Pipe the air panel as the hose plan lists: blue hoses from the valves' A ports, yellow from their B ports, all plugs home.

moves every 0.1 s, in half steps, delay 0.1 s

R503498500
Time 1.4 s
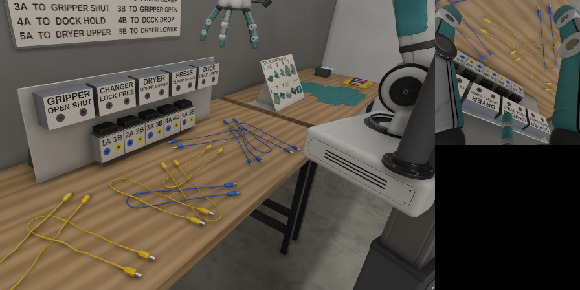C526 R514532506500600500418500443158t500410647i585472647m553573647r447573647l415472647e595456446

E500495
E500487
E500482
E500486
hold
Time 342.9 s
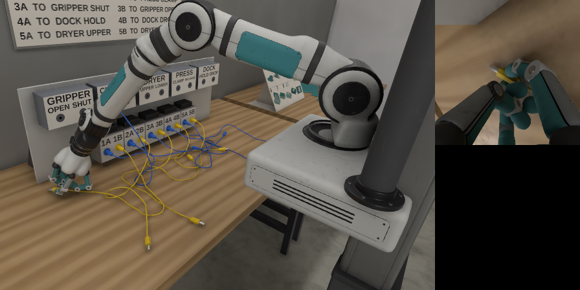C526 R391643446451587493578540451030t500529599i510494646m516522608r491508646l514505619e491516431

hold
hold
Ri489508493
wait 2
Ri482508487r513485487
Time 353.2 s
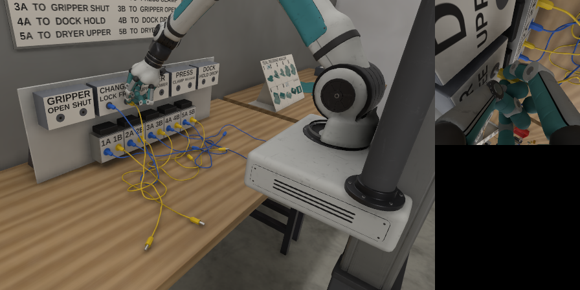C526 R435589503453588501519511402029t500529599i507494644m516522608r491506645l515505618e528475448

Ri510498500r495508500
Rr495509500
Ri510498500r495509500
Ri509498501r495509501
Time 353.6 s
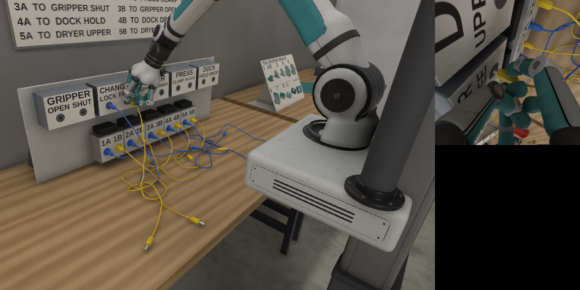C526 R435589503453588501519511402034t500529599i516492644m516522608r487513644l515504619e528475448

Ri505500502r499504502
Ri502501503r502502502
Ri499502502r503499502
hold
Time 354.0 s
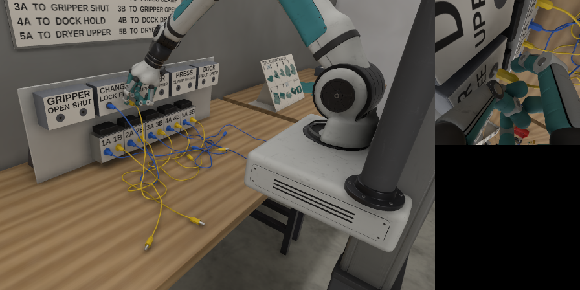C526 R435589503453588501519511402036t500528599i520492646m516522608r487517646l515504619e528475448

hold
R509500492504502507500
R518502484508502514500r501500500
R524502481511502514500
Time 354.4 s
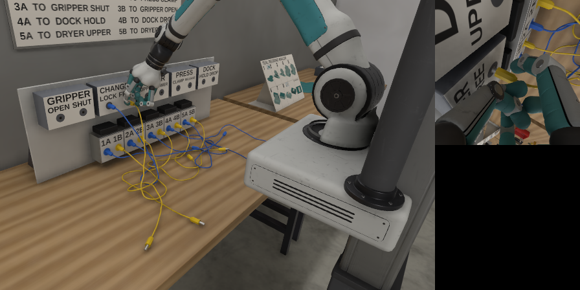C526 R436589502449586504517515403035t500529599i519493646m516522608r487517646l515504619e529473446

R521502485510504513500
R514502492
hold
hold
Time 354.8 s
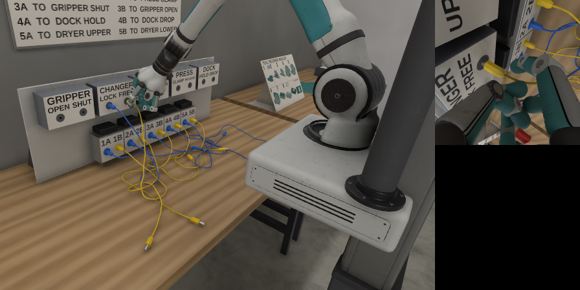C526 R439590500444582508515520403035t500528599i519493646m516522608r488517646l515504619e532471444

hold
Ri491504500r506492500
Ri488505497r508489496
Ri486505495r509488495
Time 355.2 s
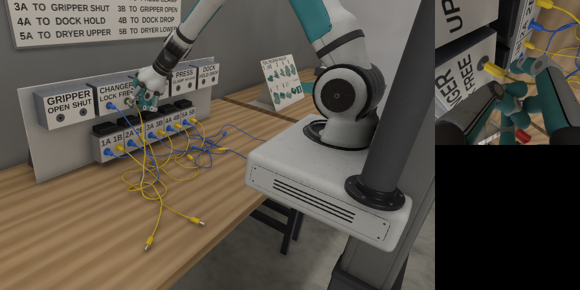C526 R439590500444583508515520403029t500529599i511497645m516522608r493509645l515504619e532471444

Ri484505492r510487492
Rr507490494
hold
hold
hold
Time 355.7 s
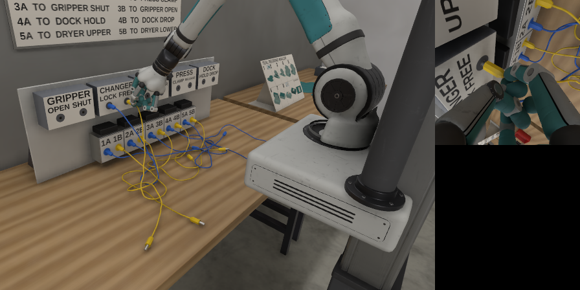C526 R439590500444583508515520403026t500528599i507497644m516522608r495505644l515504619e532471444

hold
R496498505
R488496512
R485496514
R483494515i482504488r506487491
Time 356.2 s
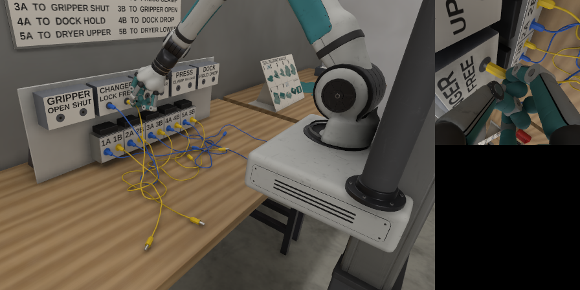C526 R438590501445583508515519403027t500529599i509500645m516522608r498508644l515504619e531472445

R480494517i481502487r506484489
R478494518i480501487
R481494519
R482494520
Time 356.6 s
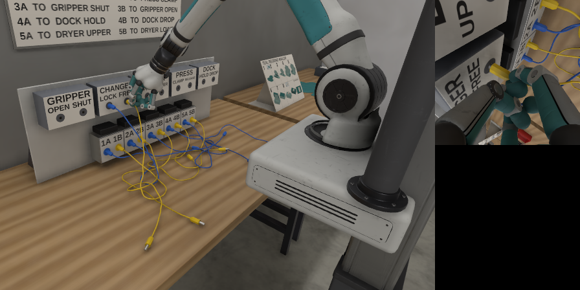C526 R436589502445583507515519403027t500529599i509503644m516522608r500509644l515505619e530473446

hold
R489500516
R488500514
R488500512
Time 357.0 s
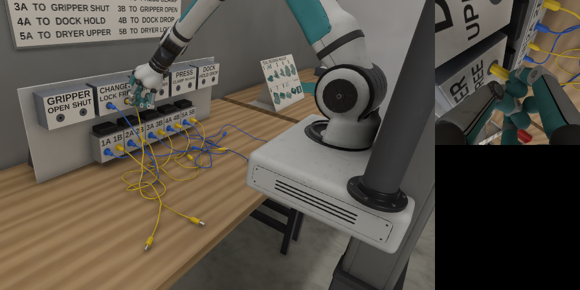C526 R436589502445583507515519403028t500529598i509504644m516522608r500510644l515505619e529473446

R496502505
R503502498
R507502496
R509500495i483503488r508486490
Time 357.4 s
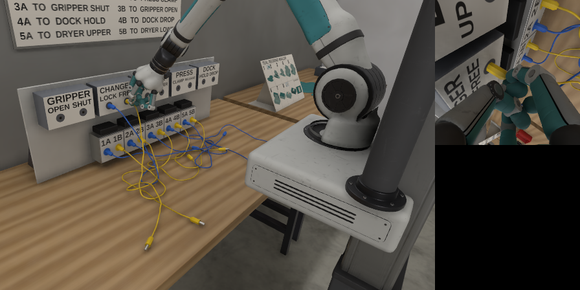C526 R437590501444583508515519403026t500529599i506499643m516522608r497505643l515504619e530472445

Ri484503488r508487490
hold
R503496501501500502500
Rr509489490
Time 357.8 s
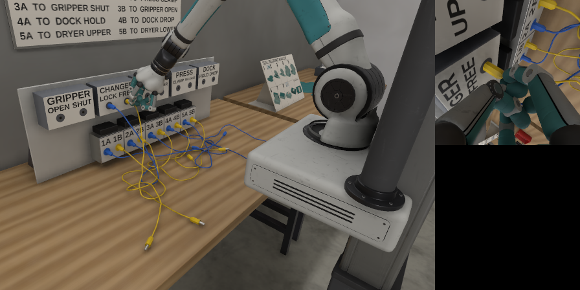C526 R437590501444583508515520403025t500528599i505497643m516522608r495503643l515504619e531471445

Ri485506489
Ri505500502r498507503
Ri511498504r495510504
Rr495511504
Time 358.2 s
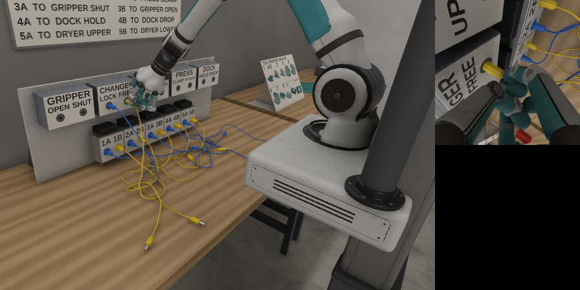C526 R437590501444582509515520403027t500529599i508497644m516522608r494507644l515504619e531471445

hold
Rr499503501
hold
hold
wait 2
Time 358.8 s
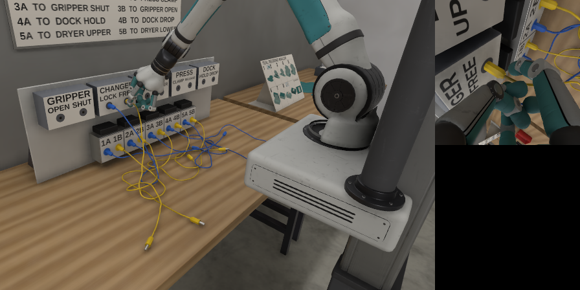C526 R437590501444582509515520403032t500529599i515495647m516522608r491513647l515504619e531471445

hold
R523494484
R548488467
R571482450502498499500
R586484446502496499500
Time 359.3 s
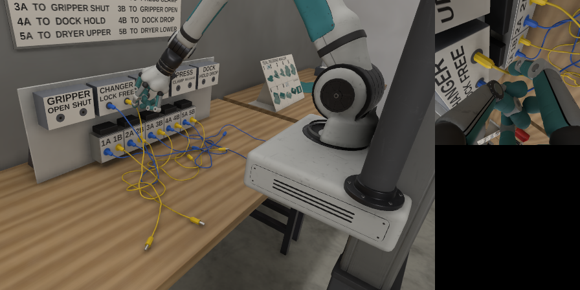C526 R448587493444582509516521404032t500528599i515495647m516522608r491513647l515504619e537465440

R597500463504496500500
R600520491509498499500
R590542525510500497500
R578556551510502497500
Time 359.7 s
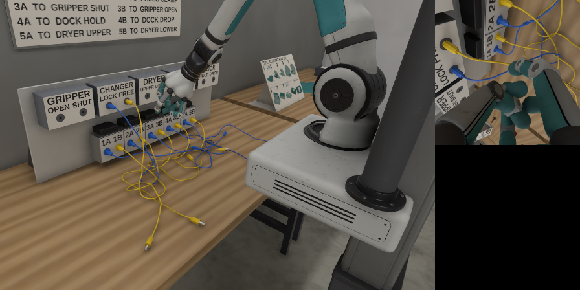C526 R467591492444582513517526405032t500529599i515495647m516522608r491513647l515504619e545461438

R571562564511504496500
R570562565512506493500
R570560565514506492500
R570558565514504489500
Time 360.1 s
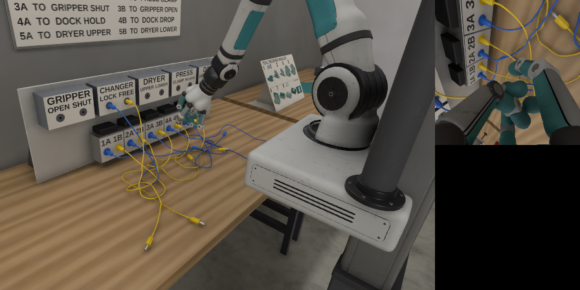C526 R484607509450583523515535407032t500528599i515495647m516522608r491513647l515504619e545467449

R569560564513504487500
R568562562512506488500
R559568555509504488500
R548574546506502487500
